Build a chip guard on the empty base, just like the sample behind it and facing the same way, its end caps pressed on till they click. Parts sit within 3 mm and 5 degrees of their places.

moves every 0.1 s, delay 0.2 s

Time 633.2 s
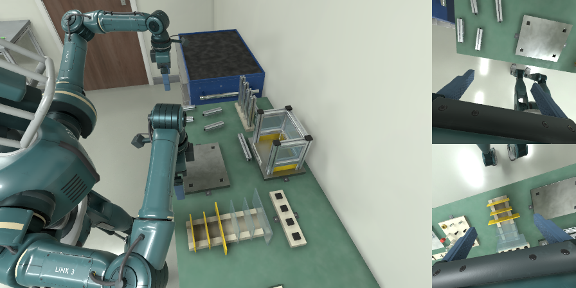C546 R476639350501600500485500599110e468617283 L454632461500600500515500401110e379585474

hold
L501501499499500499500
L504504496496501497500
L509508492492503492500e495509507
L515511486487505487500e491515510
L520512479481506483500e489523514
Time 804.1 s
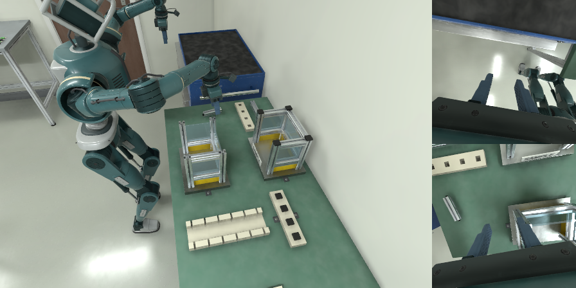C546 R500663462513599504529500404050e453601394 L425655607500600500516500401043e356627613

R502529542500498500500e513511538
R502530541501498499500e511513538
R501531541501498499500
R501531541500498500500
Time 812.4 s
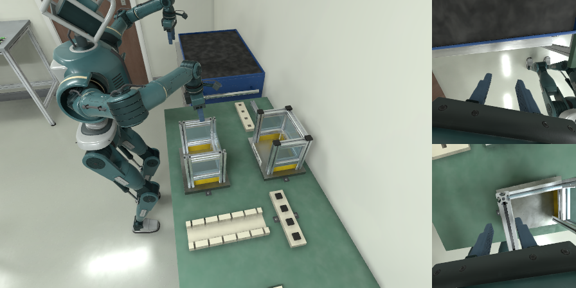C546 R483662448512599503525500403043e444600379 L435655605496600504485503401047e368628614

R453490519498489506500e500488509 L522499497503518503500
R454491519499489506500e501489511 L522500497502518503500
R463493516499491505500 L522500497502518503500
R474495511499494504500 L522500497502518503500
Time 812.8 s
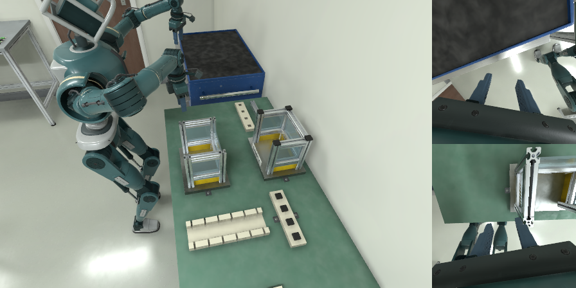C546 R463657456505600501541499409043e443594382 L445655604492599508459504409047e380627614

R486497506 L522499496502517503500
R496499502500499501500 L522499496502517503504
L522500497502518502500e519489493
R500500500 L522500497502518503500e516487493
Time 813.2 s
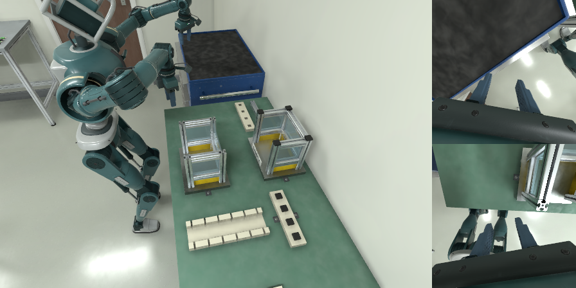C546 R453655460500600500548500412043e443591386 L455655602490599513436504423047e391624611

L522499497502518503500e516485492
L523499497502517503500e517488491
L523499497502517503500e518492490
L522500497502517503500
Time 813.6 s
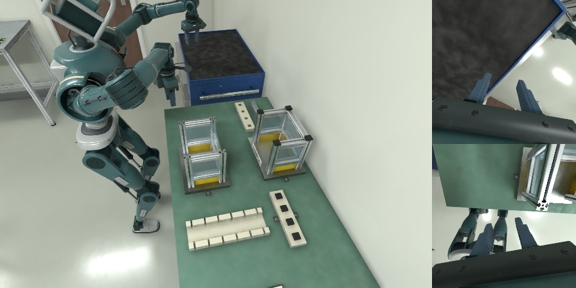C546 R453655460500600500548500412043e443591386 L465655601490598518417502444051e399619608

L517500498502514502503
L512500498502510501500
L507500499501505500496
hold
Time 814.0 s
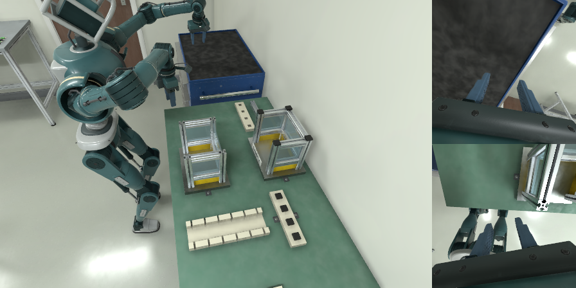C546 R453655460500600500548500412043e443591386 L473655600491597522406500465054e407617604

hold
L500500500500500500500
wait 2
B500498500
B501494499
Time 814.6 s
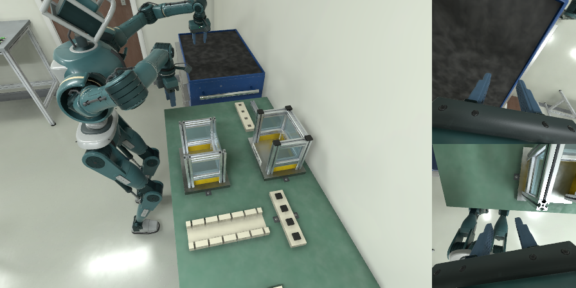C546 R453655460500600500548500412043e443591386 L475655600492597523405500467050e408616603

B503487497
B504480496
B505474495
B506470494
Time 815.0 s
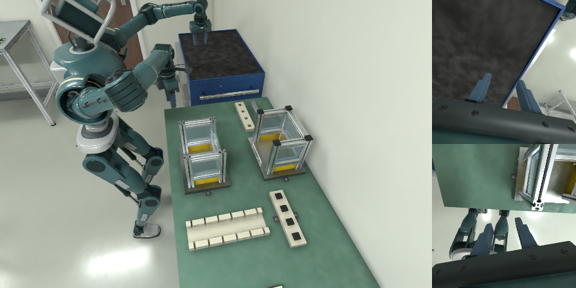C546 R454655456500600500548500412043e444591383 L477655596492597523405500468050e410616600

B506468493
B506467493
B506468494
B506470494
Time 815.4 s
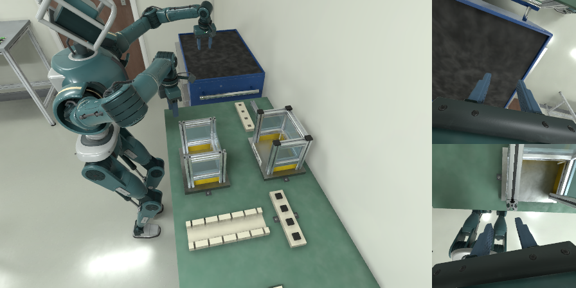C546 R458655441500600500546500411043e447591370 L483655581493597523405500470050e416616587

B506473494
B505478495
B503483497
L499500501 B502490499
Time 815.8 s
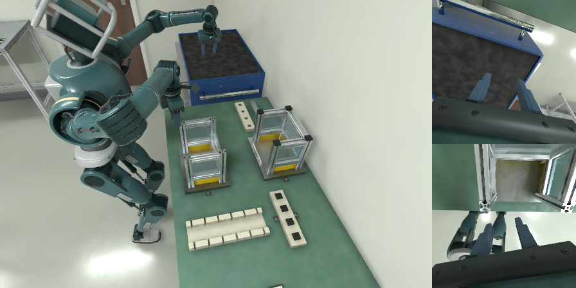C546 R462655427500600500544500410043e449591355 L490655566493597524404500471050e423616573

B501496499
B503496499
B508491497
B514484496
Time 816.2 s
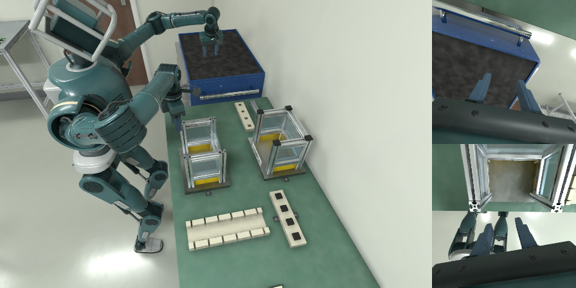C546 R463655423500600500544500410043e450591350 L492655562493597524404500472050e425616568

B519477494
B522472493
B525469492
B527467492
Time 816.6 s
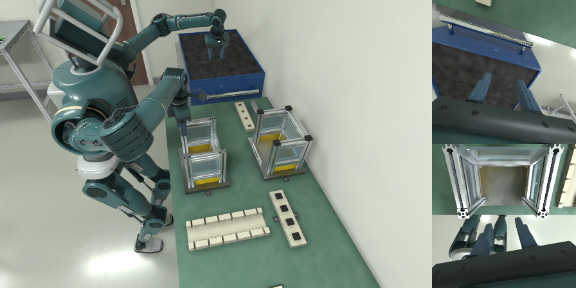C546 R470655415500600500543500410043e455591343 L501655553494597523404500473050e433616562

B528466491
B528466491
B527467491
B525469492
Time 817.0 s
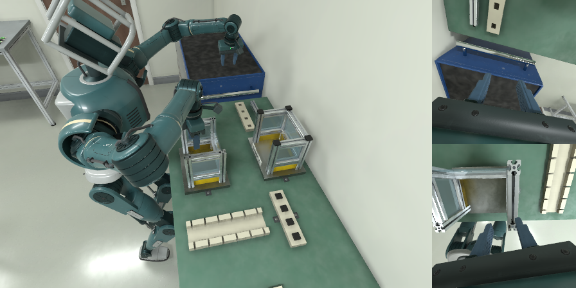C546 R483655399500600500540500408043e465591328 L517655536494597524403500476050e449616547

B522473493
B519478494
B514483495
B509489497
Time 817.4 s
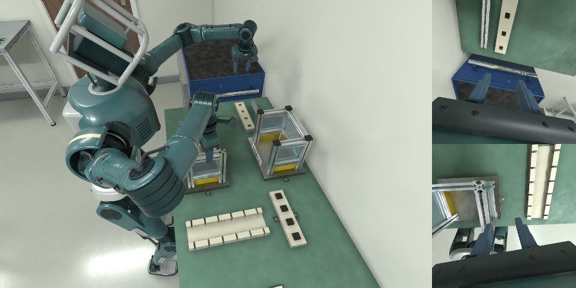C546 R494655384500600500538500407043e475591313 L531655521495597524402500478050e464616533

B504495499
hold
hold
hold
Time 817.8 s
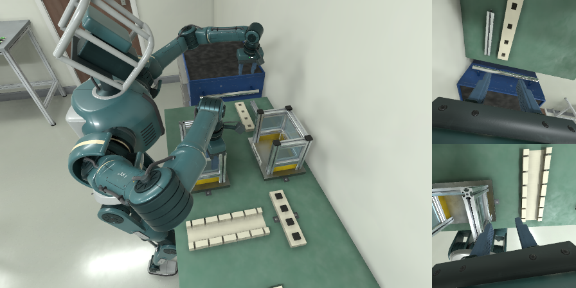C546 R497655379500600500537500407043e479591307 L536655516495597524402500479050e470616527

hold
L504511503
L508523507
L512534509
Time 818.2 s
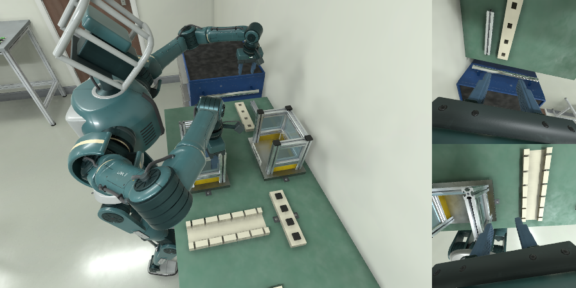C546 R497655380500600500537500407043e479591307 L535655516495597524402500479050e470616527

L516540510499499500500
L517544512
L516544512
L516544512
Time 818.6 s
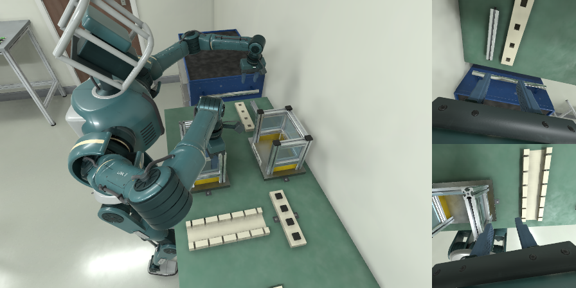C546 R497655380500600500537500407043e479591307 L541671521494597523403499478050e472622526

L516544512e511515491
L516543511499500499500e514515488
L516541511e514515486
L513534509e511515487
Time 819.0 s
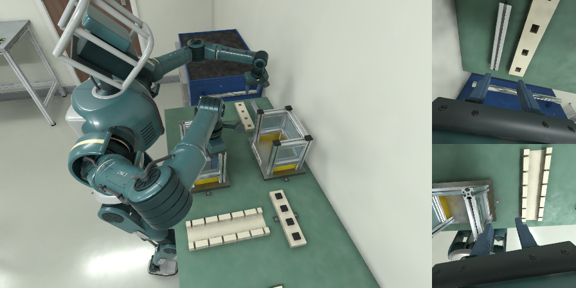C546 R497655380500600500537500407043e479591307 L548691527494597523403500477050e477629523

L509524506500499500500
L505512503
L502504500500500499500
hold
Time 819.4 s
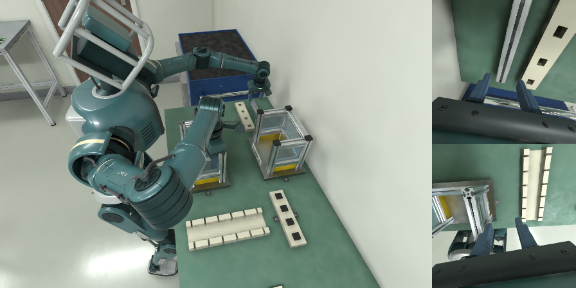C546 R497655380500600500537500407043e479591307 L552704530494597523403499476050e482636517

hold
L500508501
L500516502
L500520502
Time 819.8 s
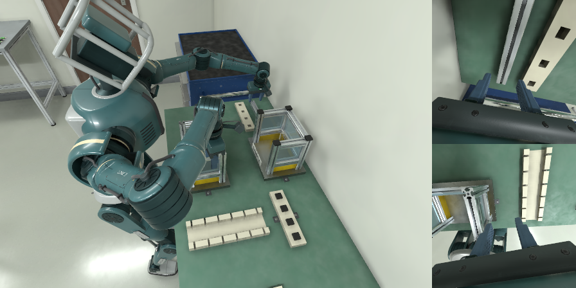C546 R497655380500600500537500407043e479591307 L553705530495597523403500477050e482636516

L500519501
L500517500
L500514500
L500508499
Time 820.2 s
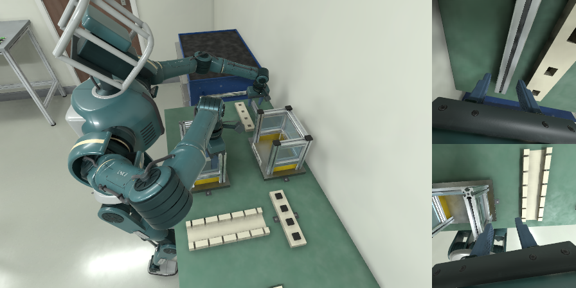C546 R497655380500600500537500407043e479591307 L552713531495597523403500476050e483640515

hold
L500500500
L500500500500500500460
L500500500500500500460
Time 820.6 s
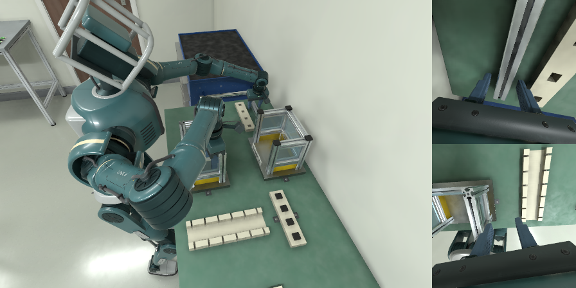C546 R497655380500600500537500407043e479591307 L552716531495597523403500476050e484642514

L500500500500500500460
L500500500500500500465
hold
hold
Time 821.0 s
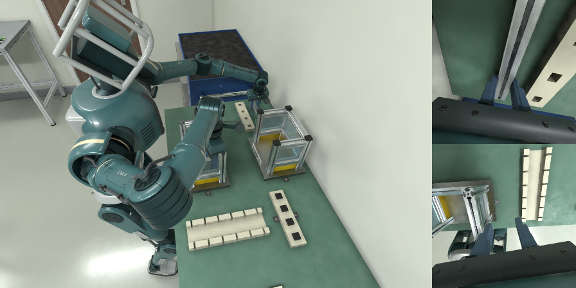C546 R497655380500600500537500407043e479591307 L552716531495597523403500476025e484642514

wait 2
L500486500
L499472498
L494461490
L488457481e488477517
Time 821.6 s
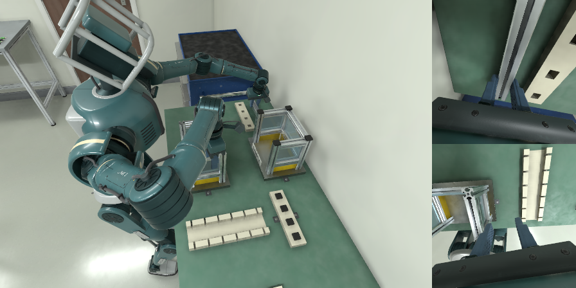C546 R497655380500600500537500407043e479591307 L552712531495597523403500477025e483641514

L485455476e487476516
L483457473e489480513
L483457472e492482508
L483457472e495483505
